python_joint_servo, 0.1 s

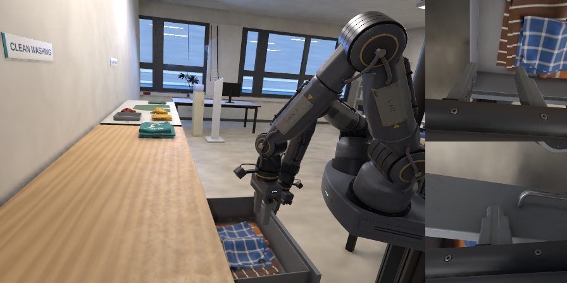R joints -52 87 -36 119 -46 -28 46, 345 -57 746, 15 9 -98, -66 75 -4, 0. L joints 19 31 11 119 -47 36 -120, 386 262 919, 0 0 -100, 49 -87 0, 50. Torso joints 593. Base. Camera 366 911 1318, 27 -92 -28, -95 -30 7
right.servo_j([-0.903, 1.517, -0.632, 2.080, -0.809, -0.481, 0.809])
right.gripper.move(0.000)
left.servo_j([0.325, 0.545, 0.186, 2.081, -0.819, 0.627, -2.100])
left.gripper.move(0.050)
torso.move(0.593)
base.move(0.000, 0.000, 0.000)

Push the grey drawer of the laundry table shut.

right.servo_j([-0.908, 1.523, -0.644, 2.034, -0.767, -0.496, 0.819])
left.servo_j([0.326, 0.544, 0.187, 2.081, -0.818, 0.628, -2.101])
